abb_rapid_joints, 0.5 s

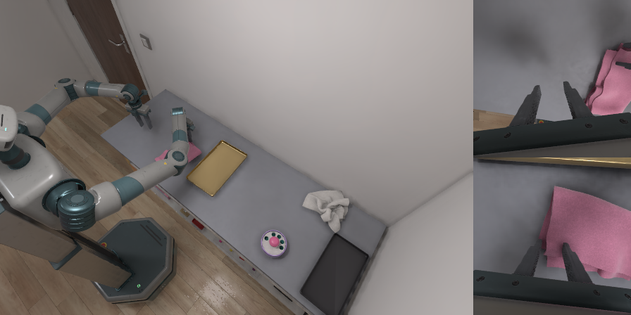R joints 64 3 -72 56 -121 88 142, 702 13 28, 0 0 -100, -100 3 0, 45. L joints 72 42 -79 105 -103 91 81, 590 223 142, 0 -1 -100, 34 -94 1, 51. Torso joints 784. Base. Camera 171 -857 1283, 42 37 -83, 64 -77 -1
T_ROB_R: MoveAbsJ [63.8,2.5,-72.3,56.1,-120.7,87.7,141.9], vmax, fine, tool0;
T_ROB_R: g_MoveTo 45.4;
T_ROB_L: MoveAbsJ [71.7,42.2,-78.9,104.9,-103.4,91.5,81.0], vmax, fine, tool0;
T_ROB_L: g_MoveTo 50.6;
Set_torso [783.7];
Set_base [0.0,0.0,0.0];

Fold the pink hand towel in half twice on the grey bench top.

T_ROB_R: MoveAbsJ [61.7,6.9,-74.4,69.3,-127.0,85.8,150.5], vmax, fine, tool0;
T_ROB_R: g_MoveTo 22.3;
Set_base [0.2,0.0,0.0];
